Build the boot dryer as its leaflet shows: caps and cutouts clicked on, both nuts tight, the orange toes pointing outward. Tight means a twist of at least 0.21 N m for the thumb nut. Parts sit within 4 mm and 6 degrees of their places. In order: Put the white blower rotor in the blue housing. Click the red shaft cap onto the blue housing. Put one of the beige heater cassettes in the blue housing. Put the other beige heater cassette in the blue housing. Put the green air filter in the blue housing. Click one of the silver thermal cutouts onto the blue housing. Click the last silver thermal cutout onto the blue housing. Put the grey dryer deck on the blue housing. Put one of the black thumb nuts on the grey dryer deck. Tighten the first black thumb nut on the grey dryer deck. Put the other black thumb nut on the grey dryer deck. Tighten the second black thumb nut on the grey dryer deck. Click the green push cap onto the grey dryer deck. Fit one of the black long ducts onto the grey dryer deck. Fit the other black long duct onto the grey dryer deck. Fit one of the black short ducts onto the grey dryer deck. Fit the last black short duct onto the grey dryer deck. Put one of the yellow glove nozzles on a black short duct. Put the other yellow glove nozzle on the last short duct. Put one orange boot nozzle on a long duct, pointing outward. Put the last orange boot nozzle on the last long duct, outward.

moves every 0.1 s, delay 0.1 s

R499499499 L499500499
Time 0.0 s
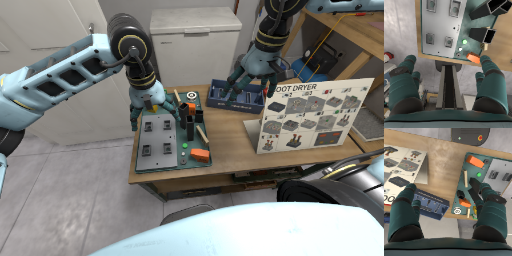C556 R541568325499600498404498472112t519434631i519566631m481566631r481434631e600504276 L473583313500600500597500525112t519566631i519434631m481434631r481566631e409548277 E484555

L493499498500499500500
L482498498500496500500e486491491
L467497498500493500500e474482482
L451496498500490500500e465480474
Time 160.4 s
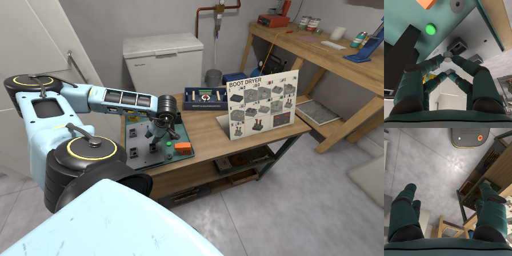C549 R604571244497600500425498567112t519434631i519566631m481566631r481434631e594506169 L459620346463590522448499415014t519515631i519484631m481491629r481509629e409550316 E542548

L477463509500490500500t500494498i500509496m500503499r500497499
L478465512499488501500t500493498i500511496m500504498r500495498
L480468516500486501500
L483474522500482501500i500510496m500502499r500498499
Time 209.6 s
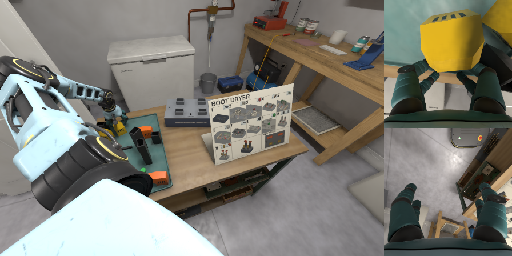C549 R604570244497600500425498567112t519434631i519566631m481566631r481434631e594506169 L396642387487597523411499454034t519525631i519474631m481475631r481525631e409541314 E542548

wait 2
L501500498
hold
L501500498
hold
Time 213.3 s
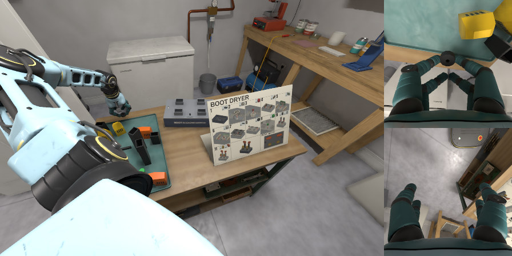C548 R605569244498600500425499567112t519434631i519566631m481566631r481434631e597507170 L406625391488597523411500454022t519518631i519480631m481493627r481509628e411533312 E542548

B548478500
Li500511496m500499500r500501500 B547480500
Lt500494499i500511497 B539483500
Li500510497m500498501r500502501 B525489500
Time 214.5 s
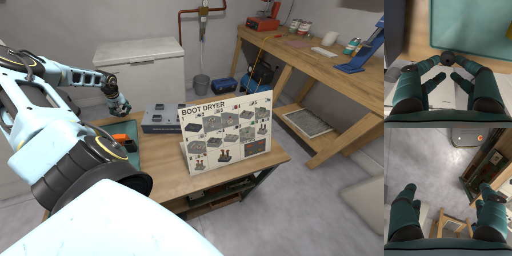C549 R604570244497600500425498567112t519434631i519566631m481566631r481434631e594506168 L405625390487597523411499454023t519519631i519480631m481489629r481513629e409533311 E542548

Lt500492498i500513496m500504498r500496498
Li500512496m500502499r500498499
hold
Lt500493498i500511497m500499501r500501501
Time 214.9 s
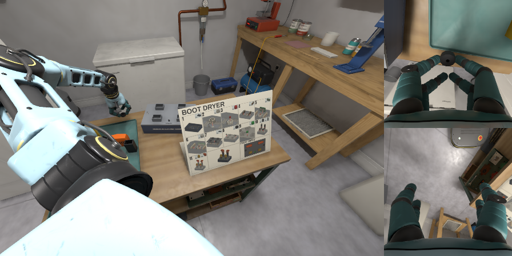C549 R604570244498600500425498567112t519434631i519566631m481566631r481434631e595506169 L405625391487596523411499454022t519518631i519480631m481493627r481509628e409533312 E542548

Lt500494498i500509497m500498501r500502501
Lt500495499i500508498m500497502r500503502
L503497499500499500500t500496499m500497501r500503501
L508494501500497500500i500507498m500497501r500503501
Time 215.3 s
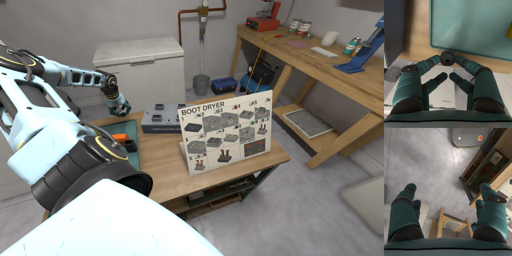C549 R604570244497600500425498567112t519434631i519566631m481566631r481434631e594506169 L405625390487596523411499454022t519519631i519480631m481491628r481510628e409533311 E542548

L516489502500494500500t500496499i500506499m500497501r500503501
L524484502500492500500t500497499m500497501r500503501
L529480503500490500500t500496499
L532479503500489500500i500507498m500499500r500501500
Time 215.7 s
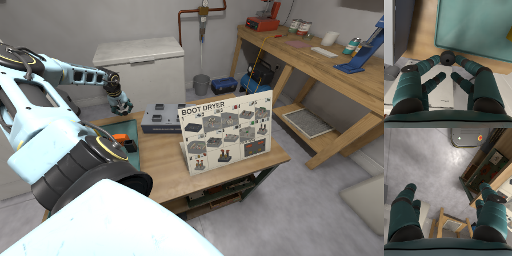C549 R604570244498600500425498567112t519434631i519566631m481566631r481434631e594506169 L408623391486596523413499450023t519519631i519479631m481489629r481513629e410532312 E542548

L534481504500488500500
L536486504500487500500
L538491504500486500500m500501500r500499500
L539495504500485500500t500495499i500508498
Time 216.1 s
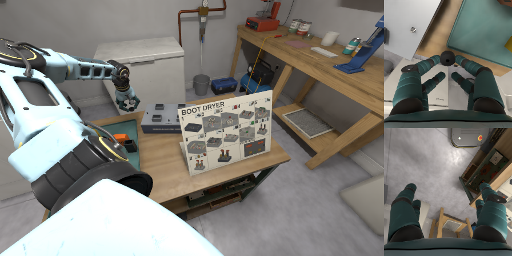C549 R604570244498600500425498567112t519434631i519566631m481566631r481434631e594506169 L419617393483596520421499439023t519519631i519480632m481487630r481515630e411532314 E542548

L530498501500486499500m500502499r500498499e513501514
L524501501500489499500e533474518
L521504500500492500500t500496499i500507498m500500499r500500499e549457521
L523507500500495500500t500497499i500506498m500498501r500502501e557459522
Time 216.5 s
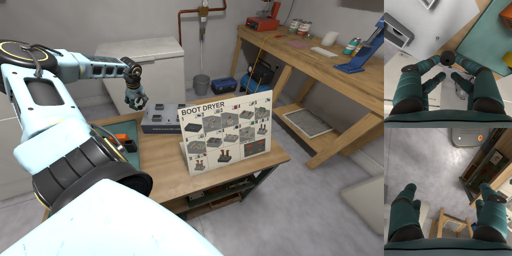C549 R604570244498600500425498567112t519434631i519566631m481566631r481434631e594506168 L429616393480596517431499428023t519519631i519480632m481489629r481513629e415533318 E542548

L520510501i500505498m500497501r500503501e545476518
L513512500e528491512
Li500506498m500499500r500501500
L501505499501500499500t500495499i500508498m500502500r500498500
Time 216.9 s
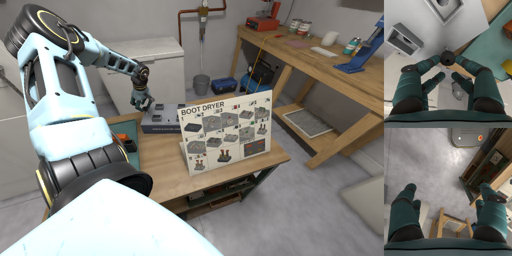C549 R604570244497600500425498567112t519434631i519566631m481566631r481434631e594506169 L434619394479596516434498424023t519519631i519479631m481487630r481515630e429523324 E542548

Lt500494498i500510497m500504499r500496499
Li500511497m500505499r500495499
Li500509497m500502499r500498499
Lt500496499i500508498m500499500r500501500
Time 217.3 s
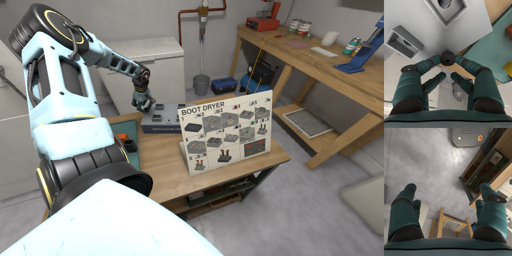C549 R604570244498600500425498567112t519434631i519566631m481566631r481434631e594506168 L435620394480596517435499424022t519518631i519480631m481489629r481512629e431523324 E542548

Lt500497499i500506499m500497501r500504501
L499500499i500505499m500496501
L499501499
L499502499i500507498m500499500r500501500
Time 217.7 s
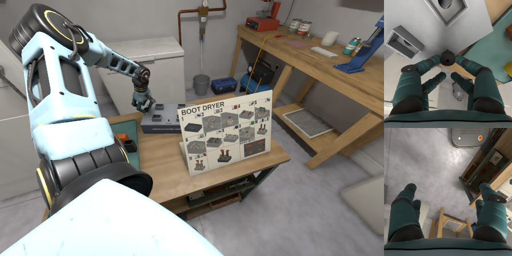C549 R604570244497600500425498567112t519434631i519566631m481566631r481434631e594506168 L435620394480596517434499424023t519519631i519479631m481489629r481513629e431523324 E542548

L500502499t500495499i500509498m500502500r500498500
Lt500494498i500510497m500504499r500496499
Li500511497
Li500509497m500502499r500498499
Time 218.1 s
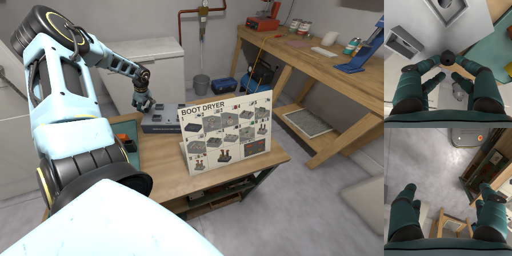C549 R604570244497600500425498567112t519434631i519566631m481566631r481434631e594506168 L435621394480596517434499424023t519519631i519480631m481488629r481514630e431523325 E542548

Lt500496499i500508498m500499500r500501500
Lt500497499i500507498m500497501r500503501
Li500506498
hold
L499500498t500495499i500507498m500501500r500500499
L498501498i500509497r500498499
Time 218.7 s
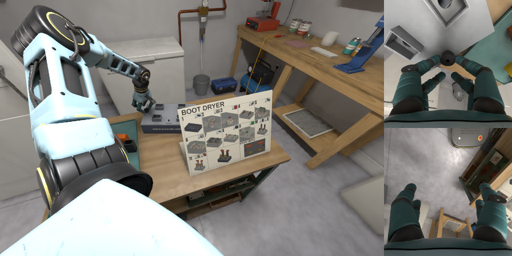C549 R604570244497600500425498567112t519434631i519566631m481566631r481434631e594506168 L435621394480596517434499424023t519519631i519480631m481488630r481514630e431523325 E542548

Lt500494498m500503499r500497499
Lm500502499
Lt500495498m500501499r500499500
Li500508498m500499500r500501500
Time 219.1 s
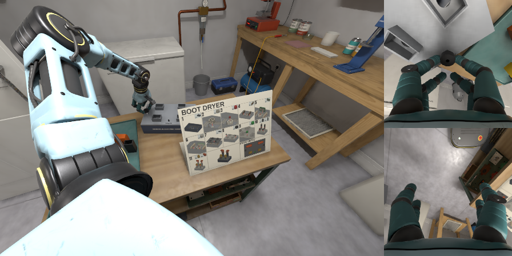C549 R604570244497600500425498567112t519434631i519566631m481566631r481434631e594506168 L434622394480596517434499424022t519518631i519480631m481490629r481512629e431523325 E542548

Lt500496499
Lt500495499i500509497m500501500r500499500
Lt500493498i500512496m500503499r500497499
hold
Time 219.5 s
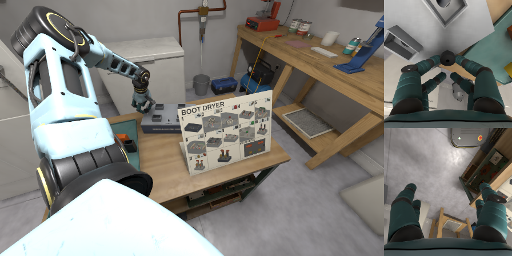C549 R604570244497600500425498567112t519434631i519566631m481566631r481434631e594506168 L434622394480596517434499424023t519519631i519480631m481490629r481512629e431523325 E542548

L501499499i500511497
L501500499t500494498i500510497m500499500r500501500
L501501499i500509498m500498501r500502501
L500502499t500495499i500508498r500503501
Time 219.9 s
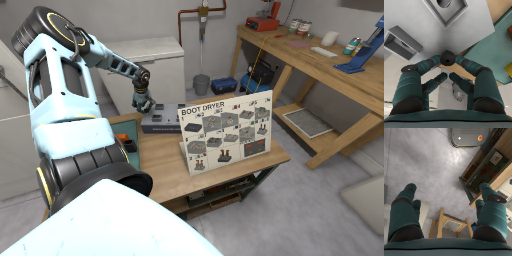C549 R604570244497600500425498567112t519434631i519566631m481566631r481434631e594506168 L435622394480596517434499424022t519519631i519480631m481491628r481510628e431524325 E542548

L500502499m500498501
L500502499
Lt500496499
L500501498i500507498m500498501r500502501
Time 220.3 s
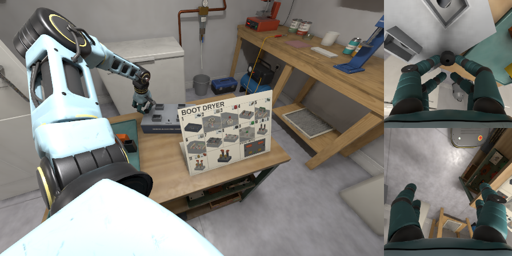C549 R604570244497600500425498567112t519434631i519566631m481566631r481434631e594506168 L435623394479596517434499424023t519519631i519480631m481490629r481512629e431524325 E542548

L500500498
Lt500497499i500506498m500498501r500502501
Lm500498500
Lm500498500r500502500
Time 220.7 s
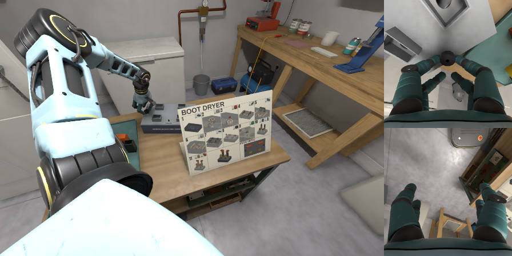C549 R604570244497600500425498567112t519434631i519566631m481566631r481434631e594506168 L435623394480596517434499424023t519519631i519479631m481488630r481514630e431524325 E542548

Lr500501500
Lt500495499i500508498m500501500r500499500
Lt500494498i500510497m500504499r500496499
L500500499t500493498i500511497m500505498r500495498e505500502
L500501499t500494498r500497499
L500502499t500495499i500509498m500501500r500499500
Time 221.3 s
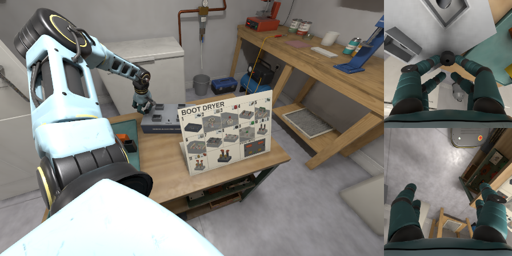C549 R604570244497600500425498567112t519434631i519566631m481566631r481434631e594506168 L435623394480596517434499424022t519518631i519480631m481489629r481512629e431524325 E542548

L500502499t500496499i500508498m500498501r500502501
L500502499i500507498m500497501
Lt500497499i500506498m500497501r500503501
Li500505499m500496501r500504501
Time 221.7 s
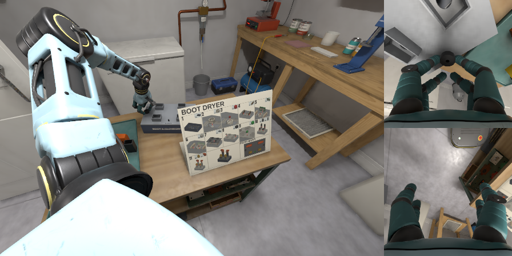C549 R604570244497600500425498567112t519434631i519566631m481566631r481434631e594506169 L435624394480596517434499424023t519519631i519480631m481490629r481512629e432524326 E542548

hold
Lt500496499i500507498m500500501r500500499
Lt500494498i500510497m500504498r500496498
Lt500493498i500512496m500506498r500494498
Lt500491497i500515495m500509496r500492497
Lt500484494i500525490m500516493r500484493
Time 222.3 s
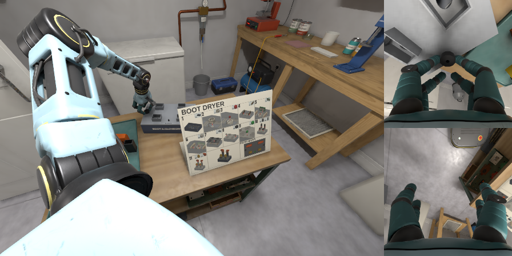C549 R604570244497600500425498567112t519434631i519566631m481566631r481434631e594506169 L435624394480596517434499424022t519518631i519480631m481489629r481512629e432524326 E542548

L500501499500501500500t500479491i500532484m500521488r500479489
L501501499500507500500i500532484
L502500500500515500500t500479491i500533484r500482490
L502500500500521500500
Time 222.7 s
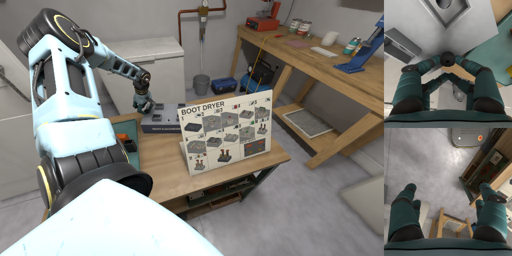C549 R604570244497600500425498567112t519434631i519566631m481566631r481434631e594506169 L435624394480596517433499425020t519518630i519481631m481496627r481506627e432524326 E542548

L502500500500525500500
L502500500500526500500
L503501500500526500500
L503501500500526500500
